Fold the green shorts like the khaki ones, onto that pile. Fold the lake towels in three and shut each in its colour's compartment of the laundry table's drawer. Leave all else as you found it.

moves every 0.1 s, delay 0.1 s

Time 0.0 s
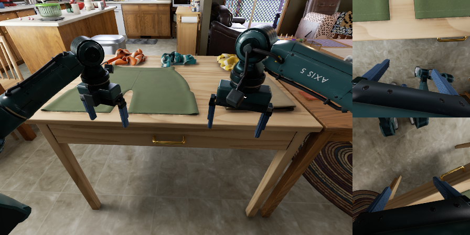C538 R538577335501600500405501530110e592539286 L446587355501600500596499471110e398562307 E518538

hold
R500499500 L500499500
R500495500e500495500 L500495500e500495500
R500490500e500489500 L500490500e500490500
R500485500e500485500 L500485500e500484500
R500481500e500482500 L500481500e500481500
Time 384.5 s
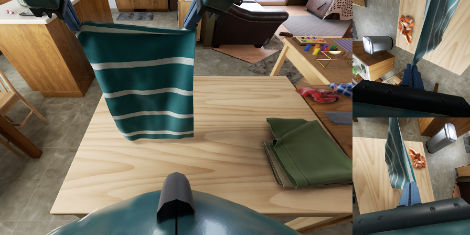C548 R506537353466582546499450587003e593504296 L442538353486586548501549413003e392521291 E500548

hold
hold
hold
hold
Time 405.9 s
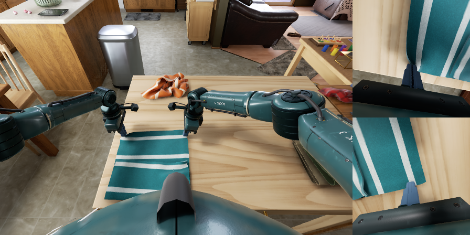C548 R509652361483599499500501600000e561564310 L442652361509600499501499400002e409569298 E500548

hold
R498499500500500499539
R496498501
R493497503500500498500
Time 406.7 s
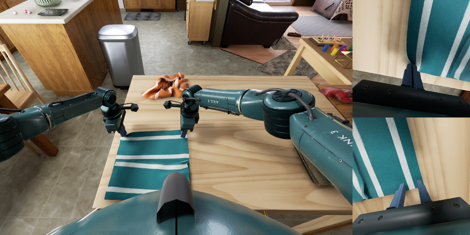C548 R506651364487599500501500600039e554564310 L442653361509600499501498400002e409569298 E500548

R498504510
R500506507500500500500
R500507503
R500508500
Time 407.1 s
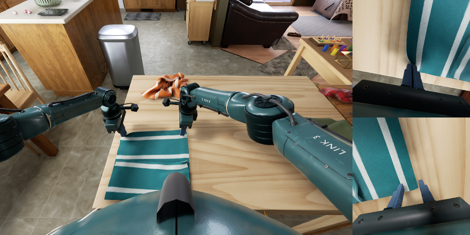C548 R506652367488599500500500600039e547566308 L442653361509600499501498400002e409569298 E500548

R500506500
hold
hold
hold
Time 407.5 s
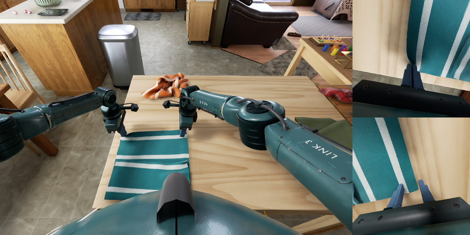C548 R506655367488599500500500600039e544568307 L442653361509600499501498400002e409569298 E500548

R500501500
R500503500
R499504500
R499503500
R499503500
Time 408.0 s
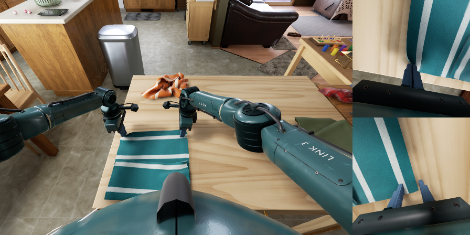C548 R506656367488599500500500600039e542569306 L442653361509600499501498400002e409569298 E500548

R500504500
R500504500
hold
R500503500500500500495
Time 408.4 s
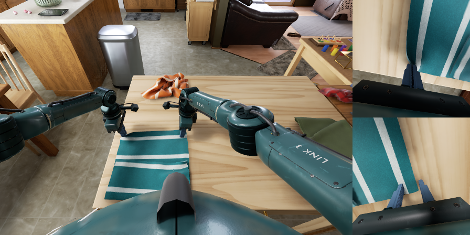C548 R506656368488599500500501600039e539570305 L442653361509600499501499400002e409569298 E500548

R500503499
R500503498501500500491
hold
R500503499500500500493
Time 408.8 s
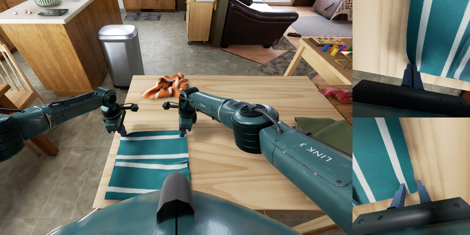C548 R506656367488599500500500600030e541569306 L442653361509600499501499400002e409570298 E500548

R500503498500500500500
R501504498500500500495
R501504498
R501503498501500500495
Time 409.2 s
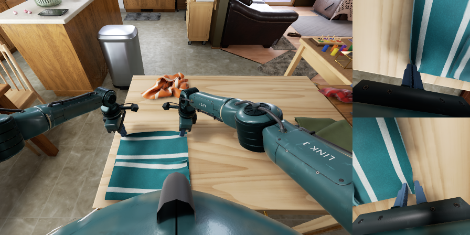C548 R505656366488599499500501600019e543569306 L442653361509600499501499400002e409570298 E500548

hold
R501504498500500500496
hold
R501503498500500500496
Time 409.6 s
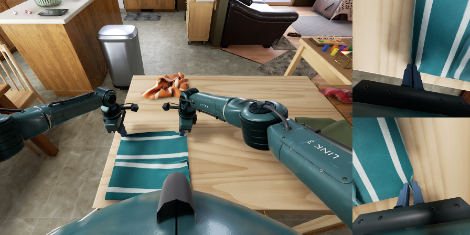C548 R505656366488599500500500600011e545568307 L442653361509600499501499400002e409569298 E500548

R501503497
R500504497
R500504497
hold
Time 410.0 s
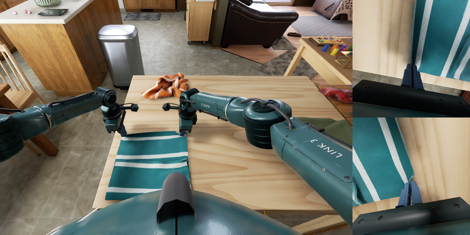C548 R505656365488599500500500600006e547568307 L442653361509600499501498400002e409569298 E500548

R501504497500500500490
hold
hold
R500504499
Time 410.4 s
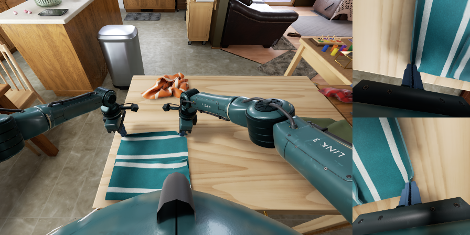C548 R506656365488599500501500600004e549568308 L442653361509600499501499400002e409569298 E500548

R500503499
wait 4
R501501497
R502498495 L500499500
R504494493499499500500 L500497499501500500500
R504490491499499501500 L500495498
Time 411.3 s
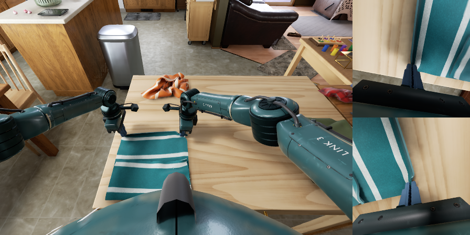C548 R506655364488599500501500600003e551567308 L442652361509600499501498400002e409569298 E500548

R504486488 L500493496
R503484486 L500490495
R502484485499500500500 L499487492
R500483485 L499485488
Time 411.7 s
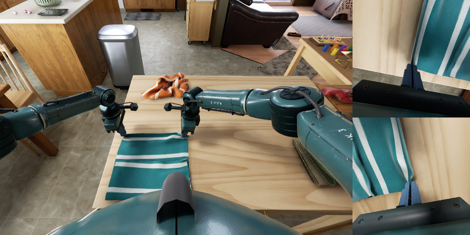C548 R507650359487599500500500600003e561561311 L442649359509600500501500400002e406568296 E500548

R500483485 L500483485
R501483485 L500482483
R501484485 L500483482
R500484485 L500484483
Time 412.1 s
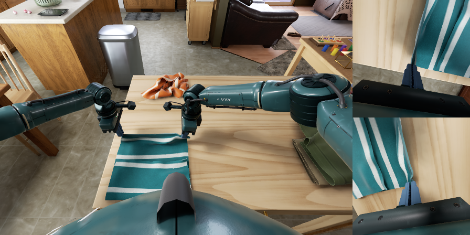C548 R507643352487599499500501600003e568555312 L442642353509600500501500400002e398565293 E500548

R500485485 L500484483
R500485485 L499484484
R500485484 L499485484e487490492
R500486484 L499486484e488490492
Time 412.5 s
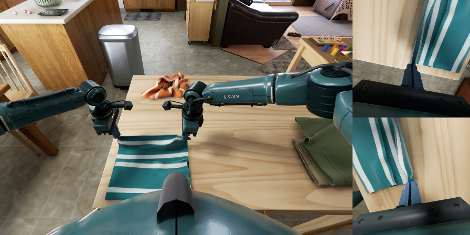C548 R507636346487599499500501600003e574549312 L442635346509600500501500400002e392561289 E500548

R500485484 L500486483e488492491
R500486484 L500486483e489493491
R500488485 L500488484
R500490486 L500490487
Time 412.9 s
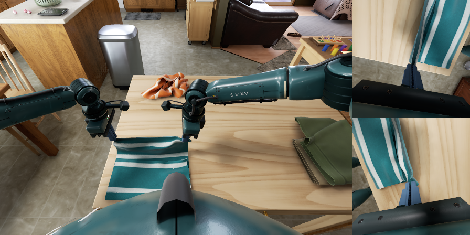C548 R507629339487599499500501600003e578544311 L442629339509600500501500400002e387558285 E500548

R501492490 L500492490
R500494493 L500494493
R500497496
hold
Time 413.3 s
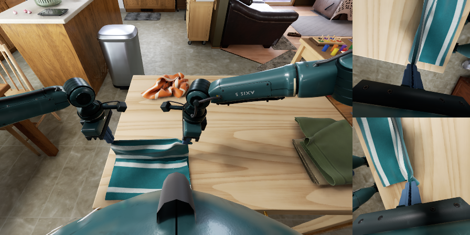C548 R507626334487599499500501600003e580541311 L443625334509600500501500400002e385556283 E500548

hold
hold
hold
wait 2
R500502498 L500502497
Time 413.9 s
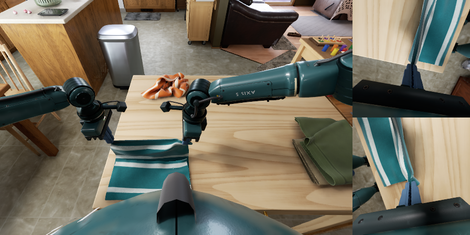C548 R507625334487599499500501600003e580541311 L443625334509600499501499400002e385556283 E500548

R500503494501500500500 L500504494501500499500
R500505490502500500500 L499506490
R500507488502500500500 L499508487502500500500
R500509485502500500500 L500511484502500500500
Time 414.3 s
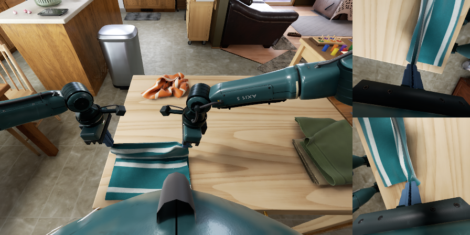C548 R507627331487599501500499600003e580541311 L442627331510600501501501400002e383556281 E500548

R501511483503500500500 L501512483502500500500
R501511482503500500500e499502500 L500512482503500500500
R500511482503500500500e500501500 L500512482503500500500
R500511483503500500500e499504500 L499513482502500500500
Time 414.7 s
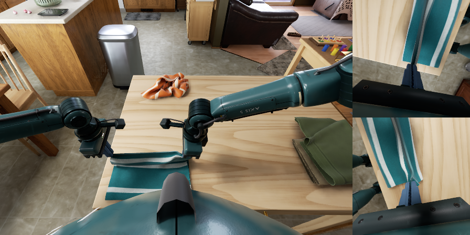C548 R507632324486599505500495600003e581543310 L443632323510599505501505400002e381558277 E500548

R500513483502500500500e499506500 L499513483502500500500
R500513483503500500500 L500513483503500500500
R500512483503500500500 L500513483503500500500
R500512483503500500500 L500512483503500500500
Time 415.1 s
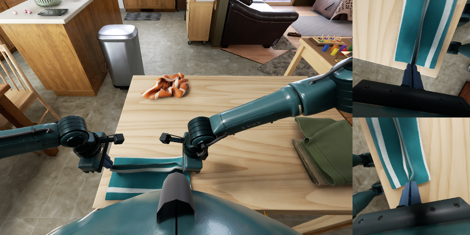C548 R507637316486599509500491600003e580545310 L443638316510599508501508400002e378559272 E500548

R500513483503500500500 L499512483504500500500
R500513483504500500500 L500514483504500500500
R501513483504500500500 L500514483503500500500
R501514483503500500500 L500513483503500500500
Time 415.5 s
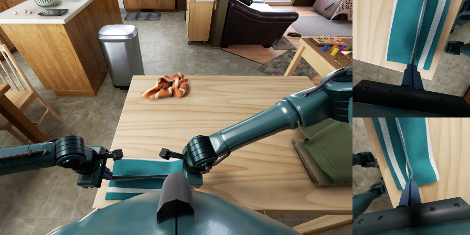C548 R507643309486598514500486599003e580550310 L443644308510599513501513401002e377561268 E500548

R500513484503500499500 L499512483504500500500
R500512485503500499500 L500512484
R500511486503500500500 L500511487503500500500
R500509490 L500508491
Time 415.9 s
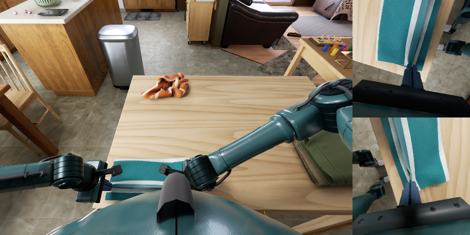C548 R508648302486597519500481598003e578557309 L443649302510598518501518402002e376563264 E500548

R500506493501500500500 L499505493
L500503497
hold
R500500500 L500500500501500501500
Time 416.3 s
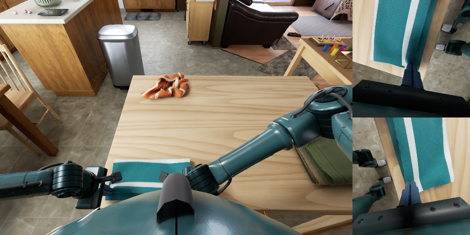C548 R507650300486597520500480598003e578560308 L443651299510598519501519402002e375564262 E500548

hold
hold
R500500498499500500514 L499500499499501500514
R501500496499500500518e498496502 L499500498498501500518
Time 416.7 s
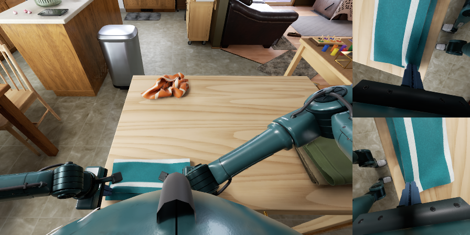C548 R507650300486597520500480598003e578560308 L443651299509598520501520402003e375565262 E500548

R501499496499500499500e498497502 L499500497
R500499497499500499508e499499501 L499500497499500500508
R500499496498500500500 L499499497498500500500
R500499496 L499499497
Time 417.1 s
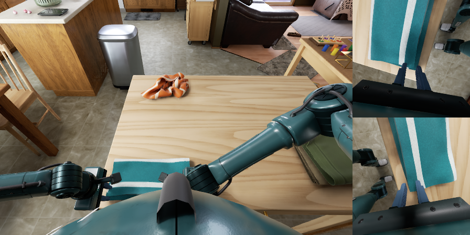C548 R508650298487597518500482598024e577559309 L442651298510598517501518402024e375564262 E500548

hold
hold
hold
R500495500499500500514 L500495500499500500514
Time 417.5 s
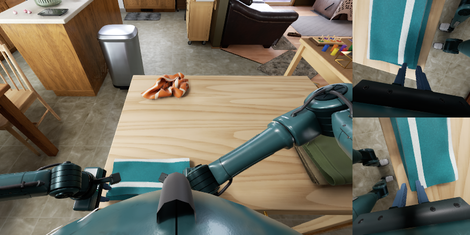C548 R508650297486598517500483598024e577559309 L442650297510598517500517401024e375564262 E500548

R501489500 L500488500
R501482500498500500500 L499481501498500501500
R501478500497500500500 L499477500
R502476500498501500500 L499476501498500499500
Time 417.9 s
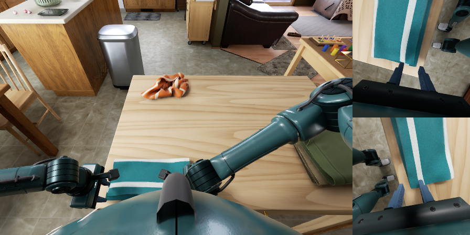C548 R508644297486598515500485599038e579556309 L442644297509599514500514401038e374562261 E500548

R504476501498503501500 L498477502498500498500
R506477503499504502500e514481499 L497478506499500497500
R510479505499504503500 L497479510501501496500
R513480506499505502500 L496481515501501495500
